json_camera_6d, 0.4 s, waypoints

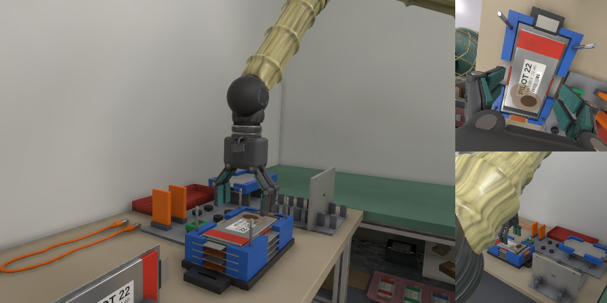R 35 116 661, -3 99 12, -85 -9 52, 98. Base. Camera 1130, 3 -99 -13
{"arm": {"position": [0.035, 0.116, 0.661], "rotation": [-0.527, 0.089, -0.845, -0.849, -0.088, 0.521], "gripper": 0.098}, "base": [0.000, 0.000, 0.000]}

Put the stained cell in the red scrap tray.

{"arm": {"position": [0.036, 0.155, 0.665], "rotation": [-0.512, 0.091, -0.854, -0.859, -0.085, 0.506], "gripper": 0.098}, "base": [0.000, 0.000, 0.000]}
